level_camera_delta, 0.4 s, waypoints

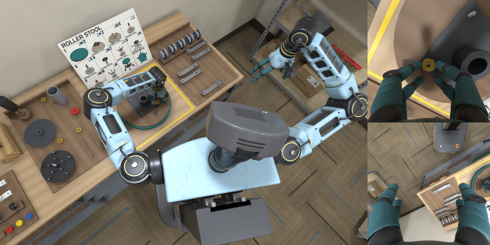R 400 669 470, 0 100 0, -99 0 -16, 112, tips 19 -66 131, 19 66 131, -19 66 131, -19 -66 131. L -51 1014 515, 0 100 0, -98 0 21, 24, tips 18 19 132, 19 -20 131, -19 -19 131, -19 19 131. Base. Camera 1861, 8 93 35, 100 -9 0

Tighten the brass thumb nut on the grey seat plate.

R500500500 L495501501500465500482t500491497i500513496m500512496r500487496 B500500500
